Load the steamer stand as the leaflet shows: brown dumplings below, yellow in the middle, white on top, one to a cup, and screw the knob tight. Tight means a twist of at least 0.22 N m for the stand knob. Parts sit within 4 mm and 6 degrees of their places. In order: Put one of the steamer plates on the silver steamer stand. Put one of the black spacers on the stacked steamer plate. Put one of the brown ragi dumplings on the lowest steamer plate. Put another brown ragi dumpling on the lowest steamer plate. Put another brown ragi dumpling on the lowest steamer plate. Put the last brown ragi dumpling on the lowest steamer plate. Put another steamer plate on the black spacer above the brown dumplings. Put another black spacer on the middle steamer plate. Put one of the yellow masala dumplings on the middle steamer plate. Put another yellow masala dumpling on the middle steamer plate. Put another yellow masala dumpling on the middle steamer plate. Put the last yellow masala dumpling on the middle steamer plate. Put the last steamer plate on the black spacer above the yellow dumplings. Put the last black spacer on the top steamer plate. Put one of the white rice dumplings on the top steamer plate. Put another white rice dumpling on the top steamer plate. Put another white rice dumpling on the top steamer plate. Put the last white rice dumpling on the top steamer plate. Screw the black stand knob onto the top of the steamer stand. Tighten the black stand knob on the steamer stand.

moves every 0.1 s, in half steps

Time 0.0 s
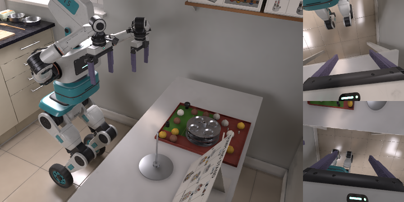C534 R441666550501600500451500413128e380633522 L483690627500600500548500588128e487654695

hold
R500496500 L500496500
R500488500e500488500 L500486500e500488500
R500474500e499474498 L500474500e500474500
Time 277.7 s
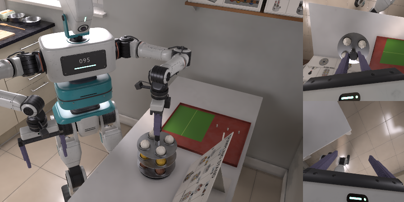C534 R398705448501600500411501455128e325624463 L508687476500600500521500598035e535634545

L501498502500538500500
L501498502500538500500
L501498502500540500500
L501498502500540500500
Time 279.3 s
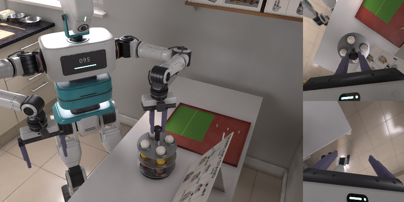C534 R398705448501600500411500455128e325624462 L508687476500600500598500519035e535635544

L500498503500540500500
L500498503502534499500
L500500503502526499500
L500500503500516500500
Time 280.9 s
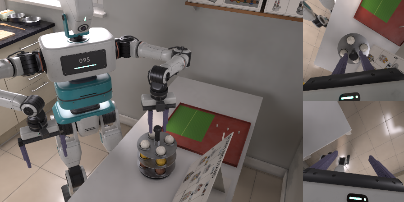C534 R398705449501600500411500455128e325624462 L508687476501600500596499527047e535635544

L500500500500402500500
L500500500500400500500
L500500500500398500500
L500498500500398500500e500492500
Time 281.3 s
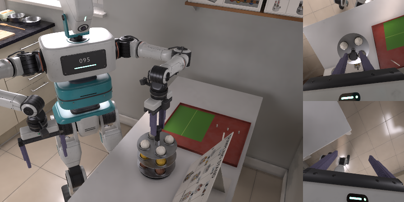C534 R398705449501600500411500455128e325624462 L507687476500600501558499581047e535635544

L500500500500398500500
L502500499500400500500
L500502500500400500500
L499500498500398500500
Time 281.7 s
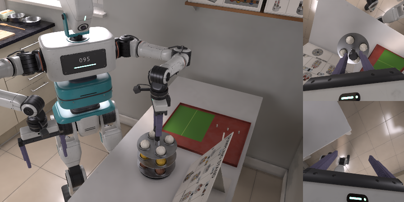C534 R398705448501600500411500455128e325624462 L507687476500600501476499597047e535634544

L500500500500398500500
L500500500500400500500
L501500502499400498500e501492504
L500500500499398498500
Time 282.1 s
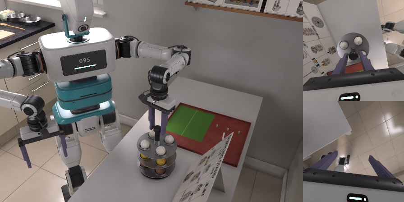C534 R398705449501600500411501455128e325624462 L508688475500600501421499561047e535633544

L500498500500398500500
L500498500500400500500
L500500500500400500500
L499500498500400500500
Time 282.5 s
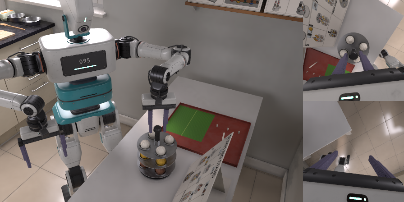C534 R398705448501600500411501455128e325625463 L508687475499600500402500479047e535633545

L500500500500398500500
L500500500499398498500
L500500500499400498500
L500500500500400500500e500490500
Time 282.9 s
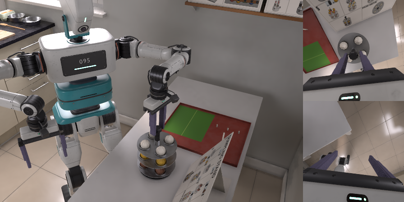C534 R398705449501600500411500455128e325625463 L508687476500600500437500422047e535632545

L500500500500398500500
L502500499500398500500
L500500500500400500500
L500500500500400500500
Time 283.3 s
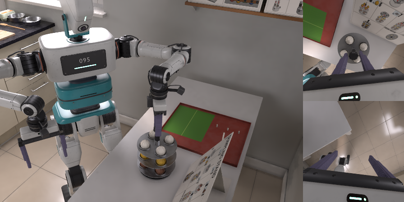C534 R398705449501600500411500455128e325624462 L508687476500600500518500402047e535631545

L500500500500398500500
L500500500500402500500
L500500500500426500500
L500500500500452500500
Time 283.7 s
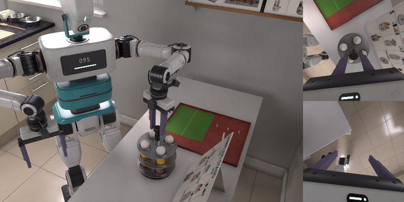C534 R398705449501600500411500455128e325624462 L508687476501600500573499432047e535631545

L500500500500476500500
hold
hold
L498500501500502500497
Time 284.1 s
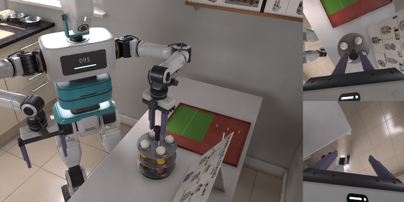C534 R398705449501600500411500455128e325624462 L508687476501600500577499437047e535631545

hold
L500500500
L502500499501500502497
L500500500501500502497
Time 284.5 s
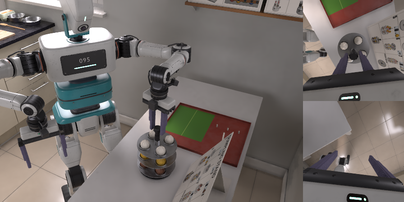C534 R398705449501600500411500455128e325624462 L508687476500600500577500436044e535631545

L500500500500500500497
hold
L500500500500500500497
hold
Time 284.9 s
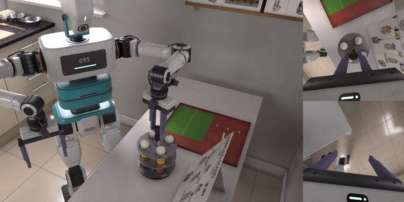C534 R398705449501600500411500455128e325624462 L508687476500600500577500436038e535631545

L500500500500500500497
hold
L498500501500500500497
hold
L498500501500500500497
L498500501500500500497
L498500501500500500497
L498500501500500500497
L498500501500500500497
L498500501500500500497
L498500501500500500497
L498500501500508500497
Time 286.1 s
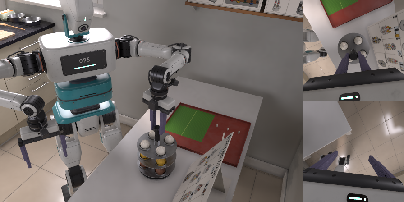C534 R398705448501600500411500455128e325624462 L508687476500600500577500436035e535631545

L498500501500518500497
L498500501500528500497
L498502501500534500497
L498502501500538500500
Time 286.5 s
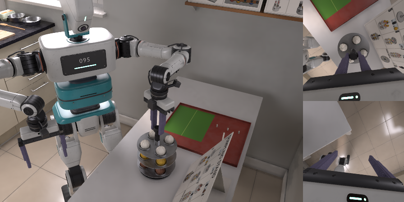C534 R398705448501600500411500455128e325624462 L508687476500600500567500425035e535631545

L498502501500540500500
L498502501500540500500
L498502501500540500500
L498502501500540500500
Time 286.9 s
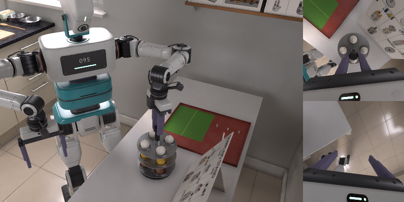C534 R398705449501600500411500455128e325624462 L508687476500600500539500408035e535631545

L500500503500540500497e501494504
L498500504500540500497
L498500504500538500500
L498500504500538500500
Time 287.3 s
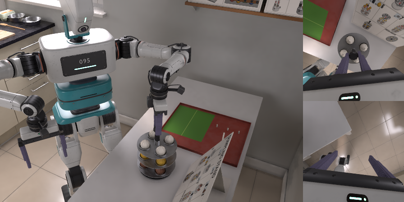C534 R398705448501600500411500455128e325625463 L509687476500600500511500401035e535631545

L498500504500540500500
L498500504500540500500
L498500504500540500500
L498500504500540500500
